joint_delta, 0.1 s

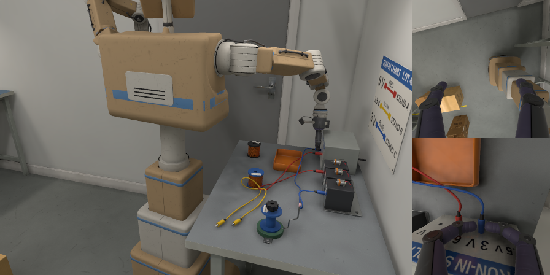R joints 84 41 -120 49 -72 16 91, 381 -510 43, -20 -7 -98, 97 16 -21, 12, tips 0 -15 129, 0 14 130. L joints -21 144 21 114 -55 39 -122, 342 376 323, 0 0 -100, 0 -100 0, 126, tips 0 75 146, 0 -74 147. Torso joints 605. Base. Camera -893 -613 604, 82 42 -39, 45 -89 -1

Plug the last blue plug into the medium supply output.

R547558525619466463569502t500499500i500502500 L502500500500499502500500 T499 B500500500
